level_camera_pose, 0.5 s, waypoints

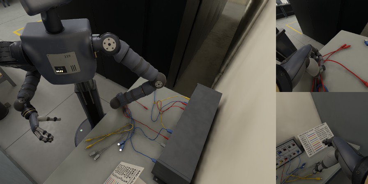R -411 737 353, 89 46 -2, 7 -20 -98, 96, tips 15 -12 123, 21 106 124, 4 106 125, -13 107 122, -28 104 102. L -61 953 700, 47 85 23, 43 0 -91, 0, tips 17 -39 107, 19 -52 108, 7 -44 65, -10 -41 58, -22 -41 52. Base. Camera 979, 2 77 64, 100 -3 0
R397684338589546498507480402096t500500500i500500500m500500500r500500500l500500500 L485738425547585523543500409000t500500500i500500500m500500500r500500500l500500500 B500500500

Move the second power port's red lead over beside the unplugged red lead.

L485738425547585523542500409015t500513500i498484499m500501508r500501507l501502507
